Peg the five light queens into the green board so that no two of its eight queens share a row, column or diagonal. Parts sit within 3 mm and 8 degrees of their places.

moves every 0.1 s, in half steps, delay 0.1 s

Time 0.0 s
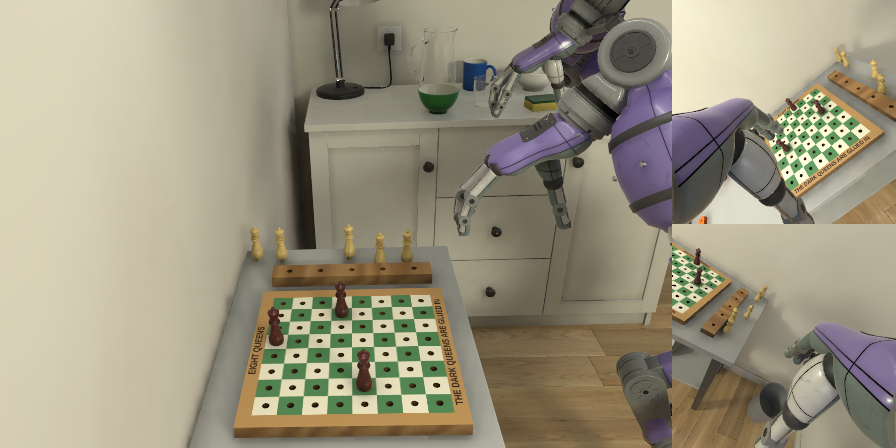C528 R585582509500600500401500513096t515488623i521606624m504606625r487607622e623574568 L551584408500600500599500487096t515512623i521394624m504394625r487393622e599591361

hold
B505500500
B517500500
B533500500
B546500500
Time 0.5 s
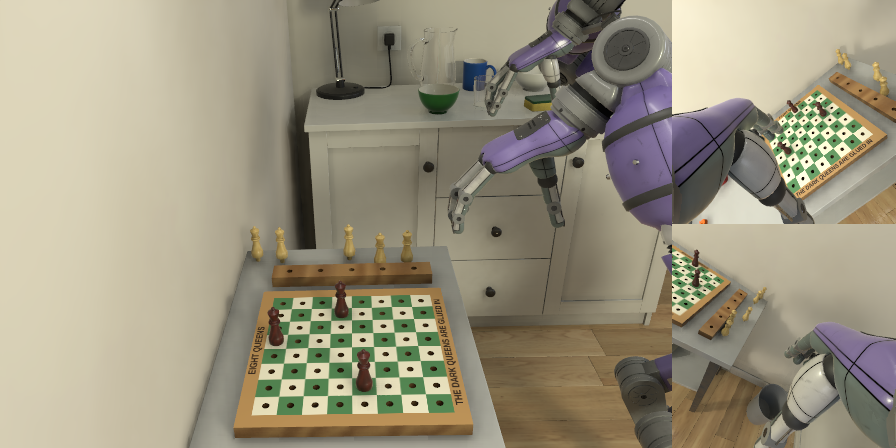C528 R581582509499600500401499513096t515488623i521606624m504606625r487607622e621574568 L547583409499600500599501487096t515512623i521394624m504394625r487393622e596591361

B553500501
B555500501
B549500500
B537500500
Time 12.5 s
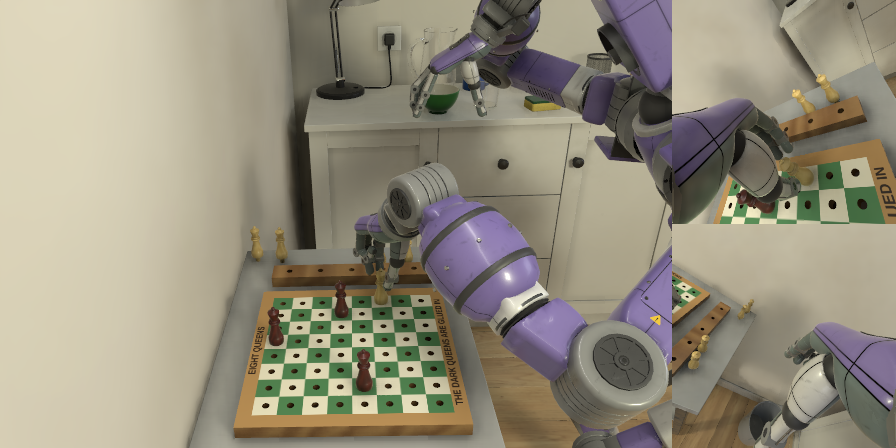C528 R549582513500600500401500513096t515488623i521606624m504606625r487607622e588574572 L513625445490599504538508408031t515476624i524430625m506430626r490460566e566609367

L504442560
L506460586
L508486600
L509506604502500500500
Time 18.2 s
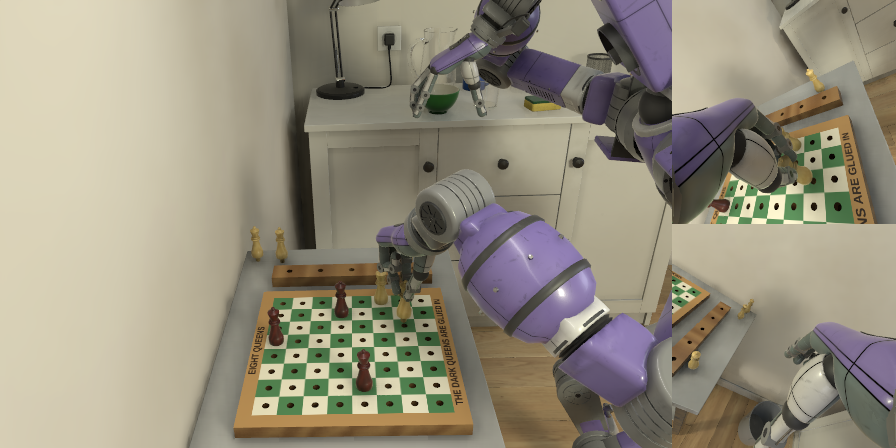C528 R549582513500600500401500513096t515488623i521606624m504606625r487607622e588574572 L521621429491600505538508408004t515464624i524444625m506446626r490457556e578605355

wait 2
L500502500
L502506500
L502508500
L502508500
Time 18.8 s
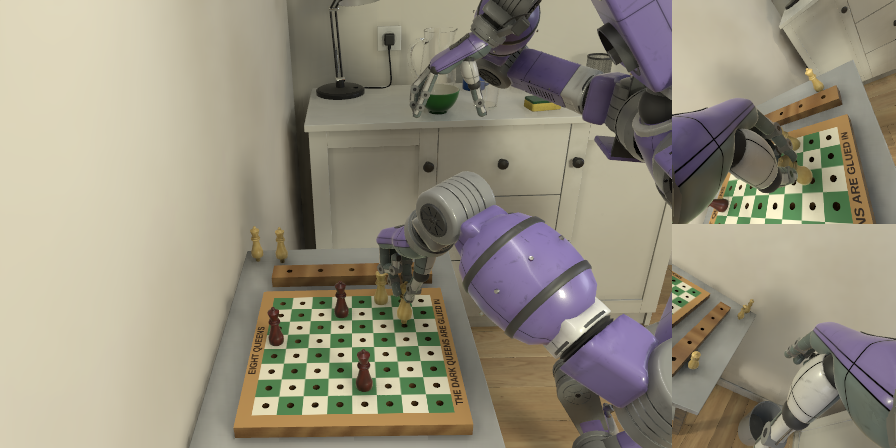C528 R549582513500600500401500513096t515488623i521606624m504606625r487607622e588574572 L521622428491600505538508408004t515464624i524444625m506446626r490457556e578606355

L500508500
L500510500
hold
hold
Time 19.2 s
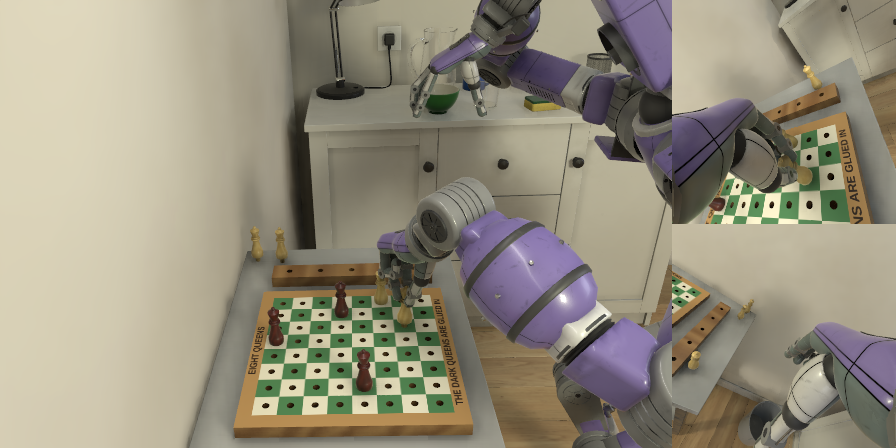C528 R549582513500600500401500513096t515488623i521606624m504606625r487607622e588574572 L521624428492600505538508408004t515464624i524444625m506446626r490457556e579606354

hold
L500506500
L500512500
L500512500t499491497m500507496
L500508500
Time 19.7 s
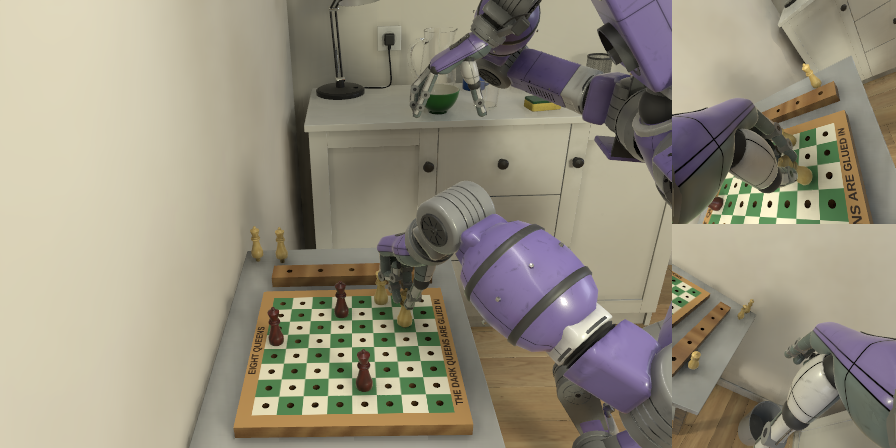C528 R549582513500600500401500513096t515488623i521606624m504606625r487607622e588574572 L521626428491600505538508408004t515464624i524444625m506446626r490457556e580607354

L500506500
hold
hold
Lt500494498i499503499m499505497
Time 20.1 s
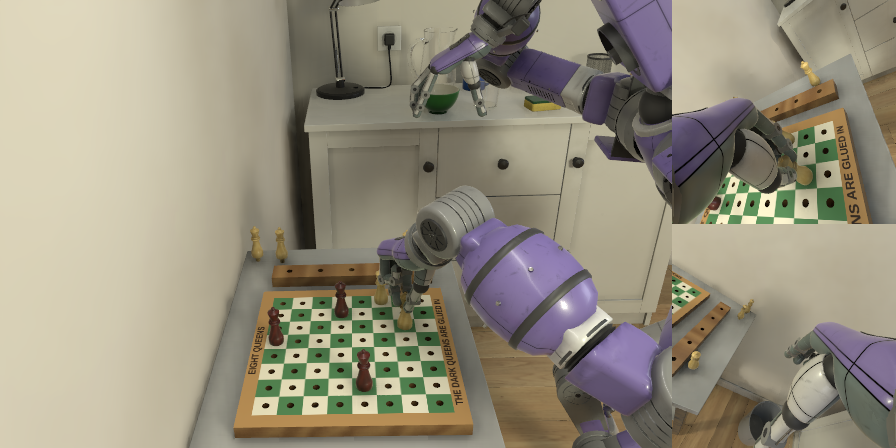C528 R549582513500600500401500513096t515488623i521606624m504606625r487607622e588574572 L521627428491600505538508408004t515464624i524444625m507445626r490457556e580607354

Lt500498500i500501500m500502500
Lt500501500i500499500m500499500
Lt500501500i500499500m500498500
Lt500502500i500498500m500498500
Lt500503500i500497500m500497500
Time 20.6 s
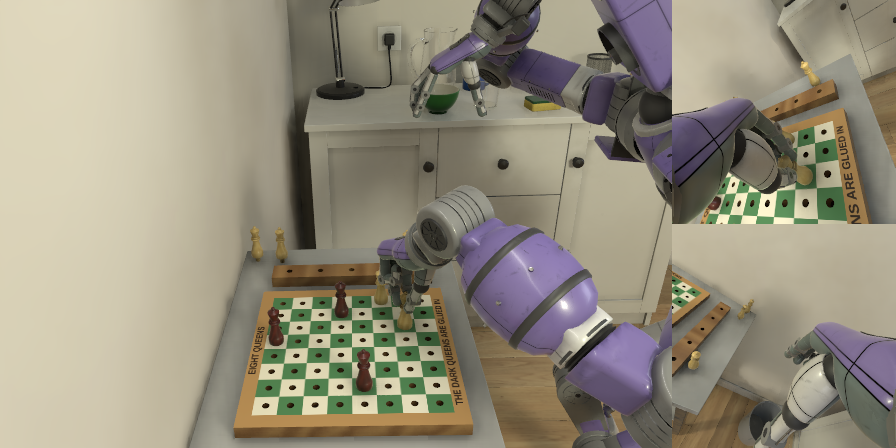C528 R549582513500600500401500513096t515488623i521606624m504606625r487607622e588574572 L521627428491600505538508408007t515465624i525443625m507444626r490457556e580607354

Lt500506500i500494500m500493500r500501502
Lt500510500i500489500m500486499r500501505
Li499490500m500489499r500501505
Li499494500r500501506
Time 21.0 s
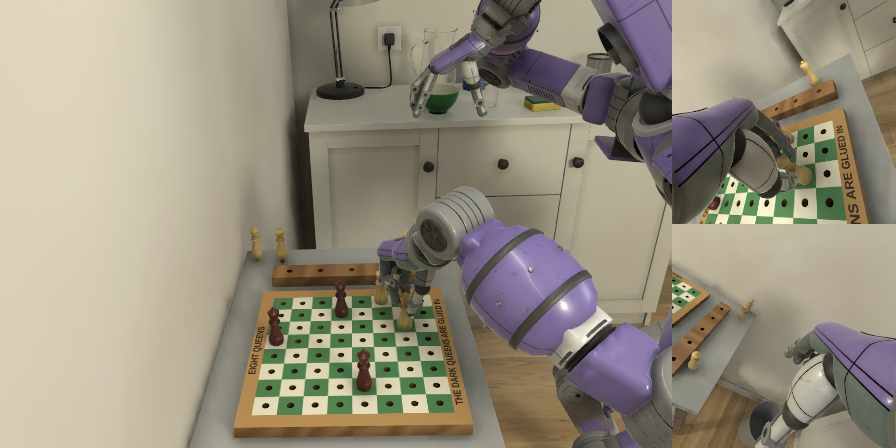C528 R549582513500600500401500513096t515488623i521606624m504606625r487607622e588574572 L521627428491600505538508408021t514472624i525436625m507436626r490458558e580607354

Lr500501505
Lt501500500r500501504
L500496500
L500482502r500500501
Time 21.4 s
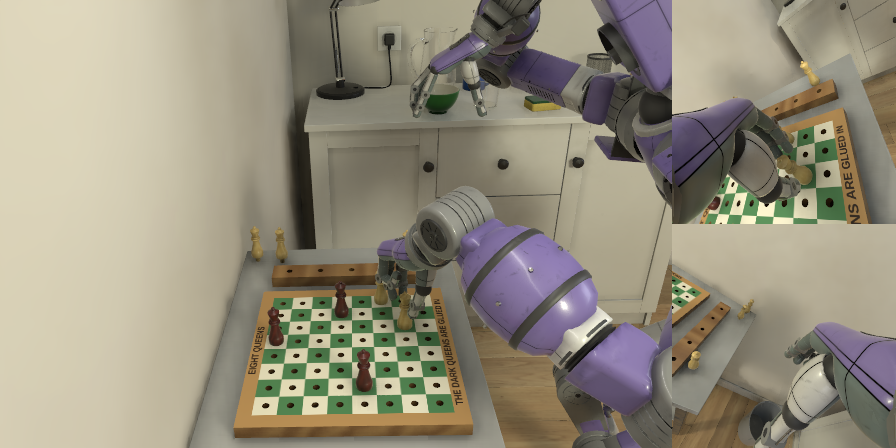C528 R549582513500600500401500513096t515488623i521606624m504606625r487607622e588574572 L521627428491600505538508408031t515476624i524430625m507430625r490460565e580607354

L501466508r500500501
L504450528
L507442550
L511456575
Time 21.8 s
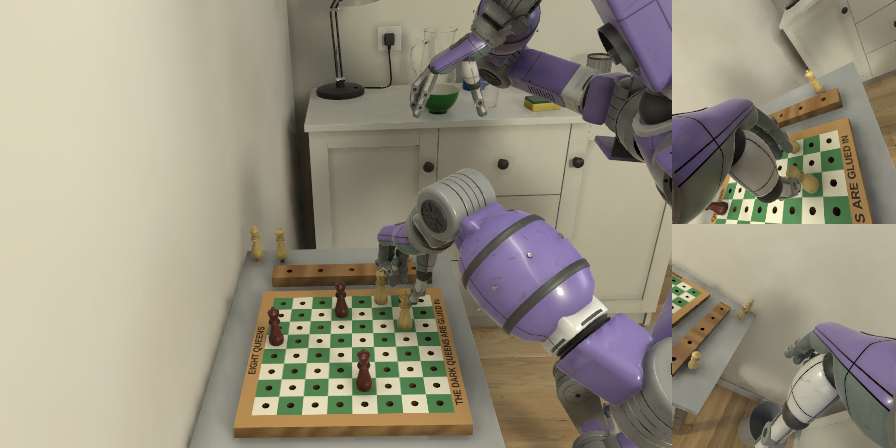C528 R549582513500600500401500513096t515488623i521606624m504606625r487607622e588574572 L521620431491600505538508408031t515476624i524430625m507430625r490460566e576606356

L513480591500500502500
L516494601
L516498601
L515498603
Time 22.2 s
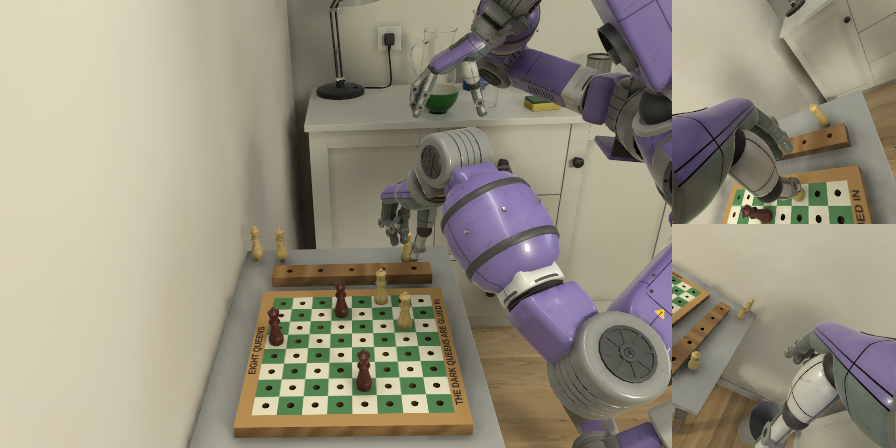C528 R549582513500600500401500513096t515488623i521606624m504606625r487607622e588574572 L524614453491599505538508408031t515476624i524430625m507430625r490460566e561607372

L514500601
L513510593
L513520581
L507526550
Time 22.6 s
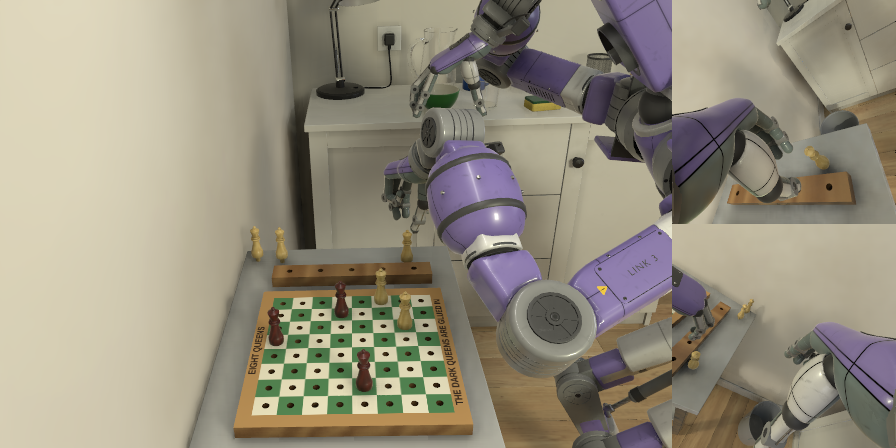C528 R549582513500600500401500513096t515488623i521606624m504606625r487607622e588574572 L527615472491599505538508408031t515476624i524430625m507430625r490460566e554607385

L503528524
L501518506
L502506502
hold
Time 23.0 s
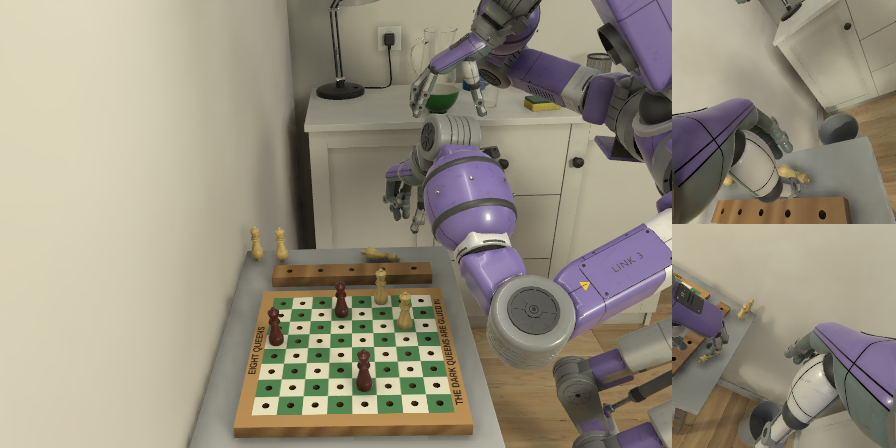C528 R549582513500600500401500513096t515488623i521606624m504606625r487607622e588574572 L527620479491599505538508408031t515476624i524430625m507430625r490460566e553610391

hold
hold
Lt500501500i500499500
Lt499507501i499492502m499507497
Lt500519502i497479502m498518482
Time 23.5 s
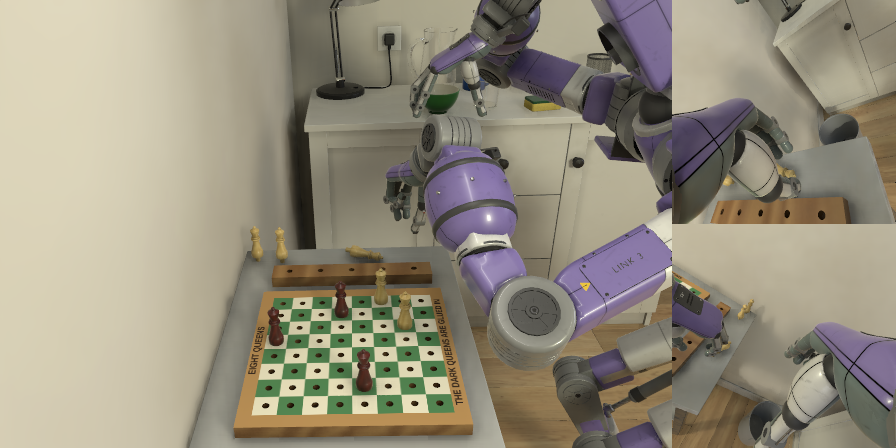C528 R549582513500600500401500513096t515488623i521606624m504606625r487607622e588574572 L528620479491599505538508408032t515477624i524429626m507430625r490460566e553610390

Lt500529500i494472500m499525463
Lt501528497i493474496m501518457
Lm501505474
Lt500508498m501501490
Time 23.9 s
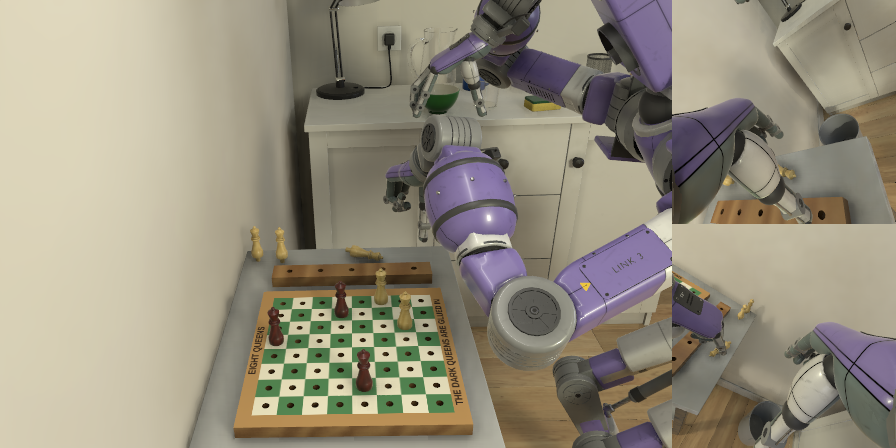C528 R549582513500600500401500513096t515488623i521606624m504606625r487607622e588574572 L528620479491599505538508408069t515509624i516396624m506456579r490460566e553610390

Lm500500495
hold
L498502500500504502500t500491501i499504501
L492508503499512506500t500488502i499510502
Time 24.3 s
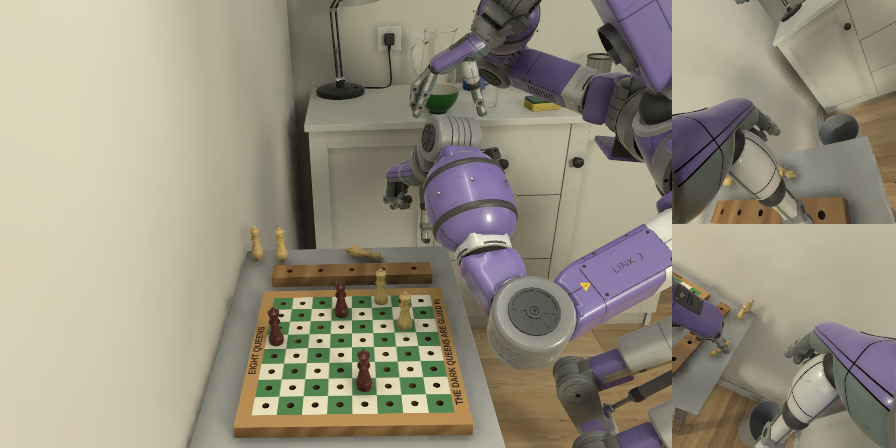C528 R549582513500600500401500513096t515488623i521606624m504606625r487607622e588574572 L528620479490599505538508408072t515512623i515394624m506456575r490460566e553610390

L487512506497520510500t500488501i500511502
L483516510498526514500t500488500i500513500
L481518511496530517500t500490500i500511500
L481518509496530515500t500489500i500510500
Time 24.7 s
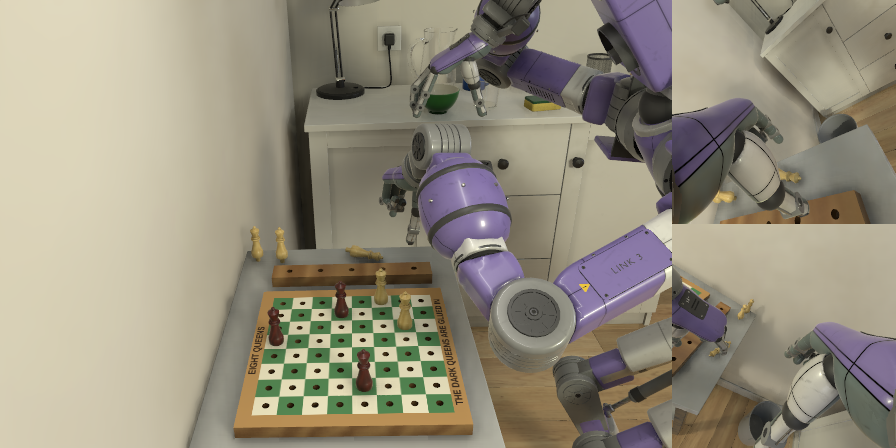C528 R549582513500600500401500513096t515488623i521606624m504606625r487607622e588574572 L524623480483598505521509403047t515495625i515410626m506456574r490460566e554611391

L481518509496530515500t500488500i500511500e498496502
L481518509498530514500t500490500i500511500
L479518509498530516500t500491500i500511500
L481520509496530517500t500493500i500506500
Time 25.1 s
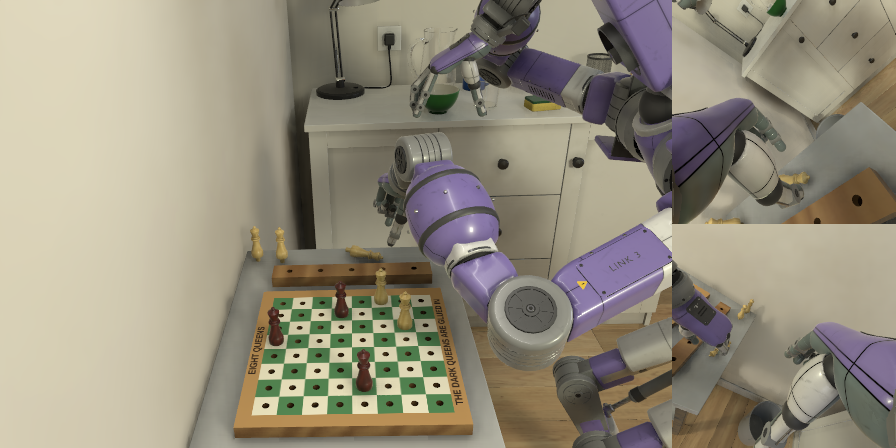C528 R549582513500600500401500513096t515488623i521606624m504606625r487607622e588574572 L519627482473596508497508400027t515482625i515424626m506456574r490460566e553611392

L483520508496530515500t500498500i500505500
L481520509496530515500
L483522508496530515500t500496499i500507499m500500499r500500499
L487518506498524512500t500498500i500501500m501500500r499500500
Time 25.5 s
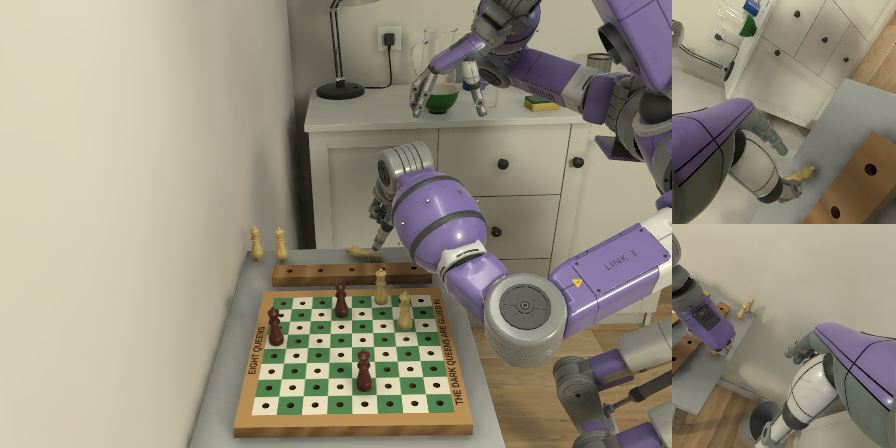C528 R549582513500600500401500513096t515488623i521606624m504606625r487607622e588574572 L515631484464593512474503403021t515479625i515429626m506456574r490460566e553612394

L490516503499516510500m500500501r500500501
L496508501499508504500m500500501r500500501
hold
hold
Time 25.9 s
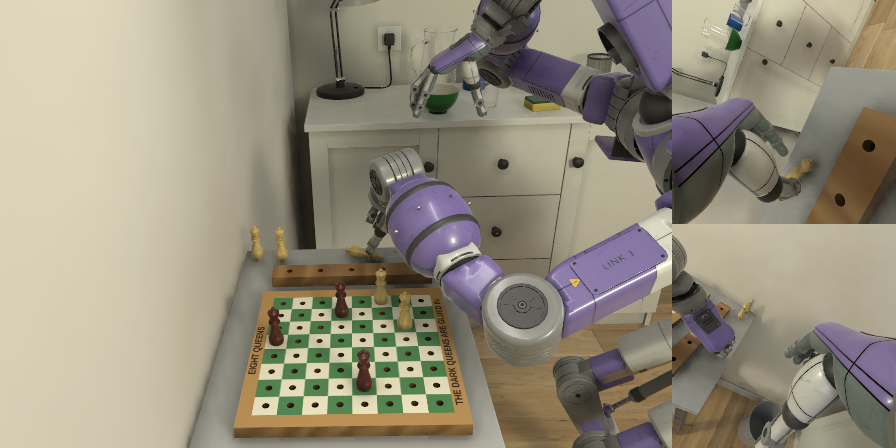C528 R549582513500600500401500513096t515488623i521606624m504606625r487607622e588574572 L513634485461591515463500407018t515477625i515430626m506457574r490460567e553612395

L500514500502500500500
L500526498502502500500
L500530498
L500526500
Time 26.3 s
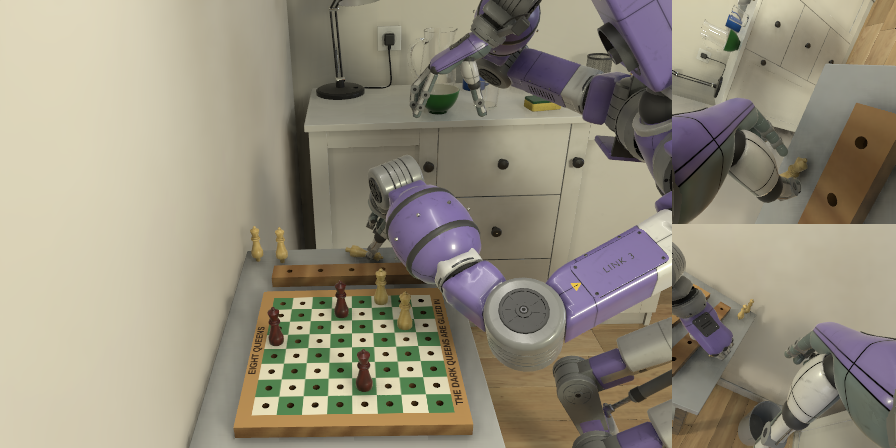C528 R549582513500600500401500513096t515488623i521606624m504606625r487607622e588574572 L513637485461591516463501407019t515477625i515430626m506457574r490460567e554614395

L500514500
hold
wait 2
Lt500493500i500506500
hold
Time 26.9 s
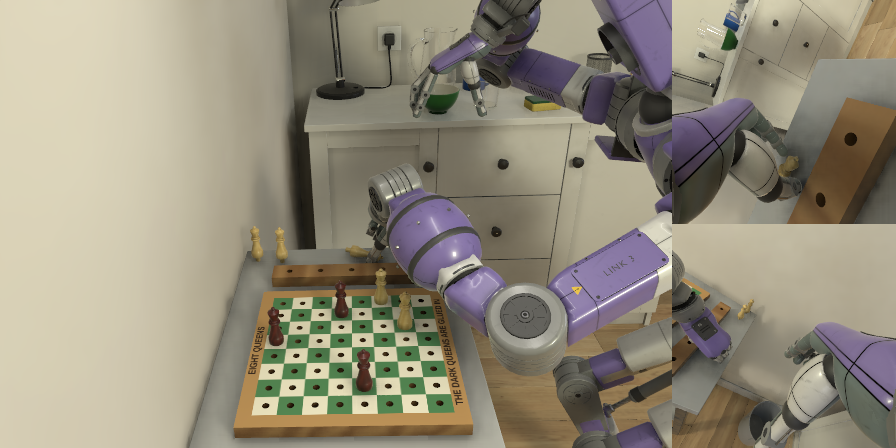C528 R549582513500600500401500513096t515488623i521606624m504606625r487607622e588574572 L513640485461591516463501407019t515477625i515430626m506457574r490460567e555616395

Lt500494500i500507500
Lt500495500i500507500
Lt500495500i501507500
Lt500494500i501507500
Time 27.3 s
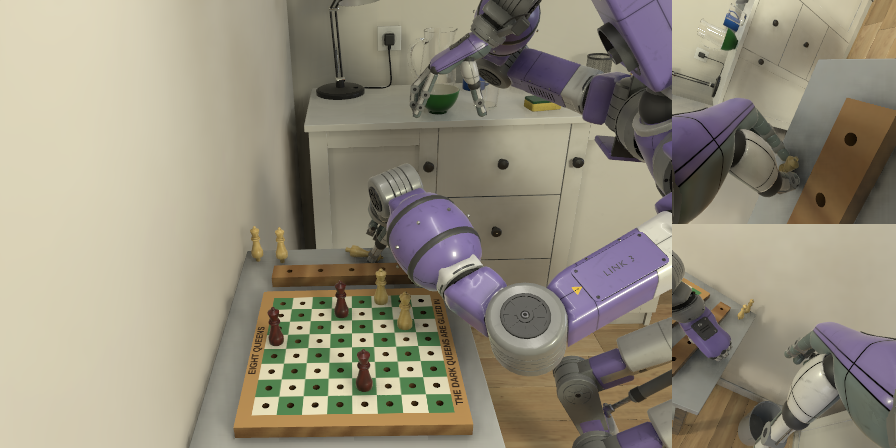C528 R549582513500600500401500513096t515488623i521606624m504606625r487607622e588574572 L513640485461591516463501407007t515469625i515438626m506457574r490460567e555616395

Lt500494500i501507500
L500502500t500496498i500505498r500500499
Lt501493497i501509496m500500498r500500497
L500502500t501489496i502512495m500500497
